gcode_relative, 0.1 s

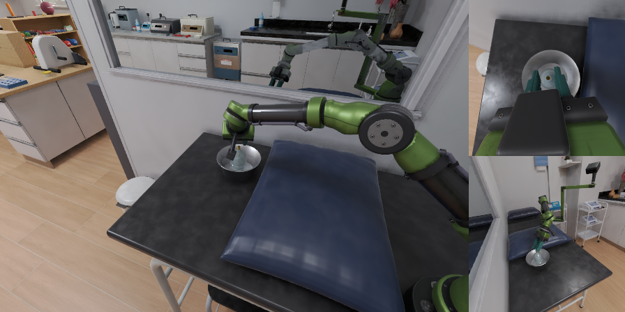R 625 205 143, 55 -28 -79, -45 -89 0, 30. Camera 59 466 559, 73 -31 -61, -39 -92 0

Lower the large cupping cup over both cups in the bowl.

G91 G1 X-9.4 Y4.3 Z13.2 A0.0 B-0.2 C0.1 S69.8
